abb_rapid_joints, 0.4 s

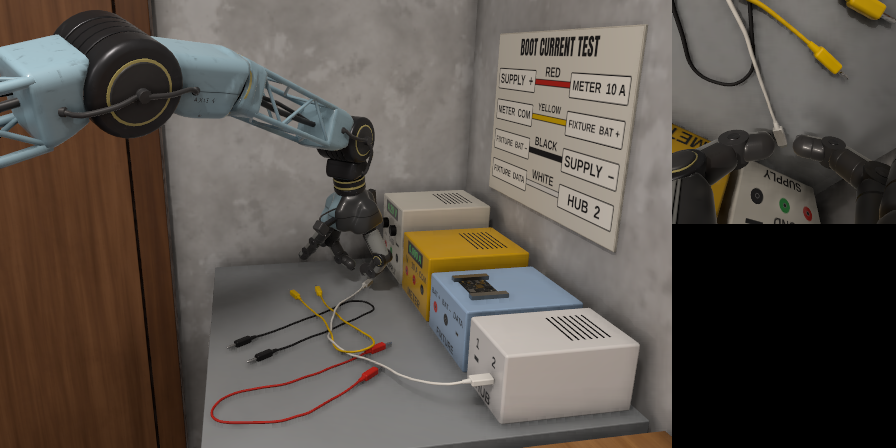R joints -8 70 22 43 -20 57 -82, 1001 280 841, 18 11 -98, -26 96 6, 17, tips 0 -21 158, 30 123 159, 0 19 160, -30 124 157. Torso joints 464. Camera 390 -631 1261, 50 82 -28, 85 -52 0
MoveAbsJ [-8.2,70.2,21.7,43.1,-20.2,57.3,-81.9], vmax, fine, tool0;
g_MoveTo 16.7;
Set_thumb [0.0,-21.2,158.0];
Set_index [30.3,122.8,158.8];
Set_middle [0.0,18.8,160.3];
Set_ring [-30.3,124.5,156.8];
Set_torso [464.5];

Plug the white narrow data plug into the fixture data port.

MoveAbsJ [-7.0,73.8,24.6,39.3,-20.7,58.4,-93.6], vmax, fine, tool0;
g_MoveTo 16.3;
Set_thumb [0.0,-21.1,158.1];
Set_index [30.3,124.8,156.8];
Set_middle [0.0,18.5,160.6];
Set_ring [-30.3,124.4,156.4];
